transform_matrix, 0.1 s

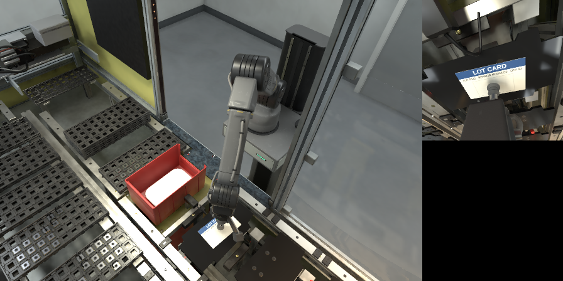R 525 209 14, 0 0 -100, -100 7 0, 40. Base. Camera 887 472 922, -50 -45 -74, -70 71 4
matrix: -0.069 -0.998 0.000 0.525 -0.998 0.069 -0.001 0.209 0.001 0.000 -1.000 0.014; gripper: 0.040
base: 0.000 0.000 0.000

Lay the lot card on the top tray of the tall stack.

matrix: -0.068 -0.998 0.000 0.525 -0.998 0.068 -0.001 0.209 0.001 0.000 -1.000 0.011
